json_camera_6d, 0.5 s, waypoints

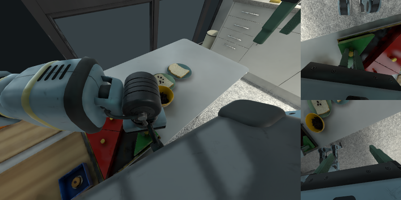R 318 -171 254, 0 58 81, 89 -37 26, 110. L -14 115 359, 1 58 81, -99 14 -9, 14. Base. Camera 439, 0 -58 -81
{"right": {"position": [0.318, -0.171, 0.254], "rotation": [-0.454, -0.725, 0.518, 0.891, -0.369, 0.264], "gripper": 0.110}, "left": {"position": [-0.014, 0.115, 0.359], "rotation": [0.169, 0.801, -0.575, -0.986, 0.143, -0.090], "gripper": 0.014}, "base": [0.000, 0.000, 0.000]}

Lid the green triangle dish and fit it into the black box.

{"right": {"position": [0.318, -0.171, 0.254], "rotation": [-0.454, -0.725, 0.518, 0.891, -0.369, 0.264], "gripper": 0.110}, "left": {"position": [-0.014, 0.122, 0.369], "rotation": [0.168, 0.801, -0.575, -0.986, 0.143, -0.090], "gripper": 0.000}, "base": [0.000, 0.000, 0.000]}
